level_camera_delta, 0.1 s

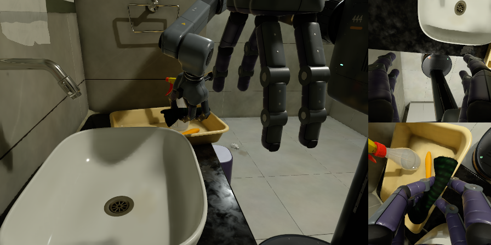R 18 316 806, -7 86 50, 66 41 -62, 0, tips 22 8 171, 22 27 173, -22 -4 172, -22 -22 174. L 98 106 324, -1 100 7, -20 -7 98, 151, tips 22 88 176, 22 -88 176, -22 -88 176, -22 88 176. Camera 446, 1 39 92, 100 -3 0

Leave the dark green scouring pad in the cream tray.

R455505519486510503500t500513492i500476491m500473482r500528487 L500500500
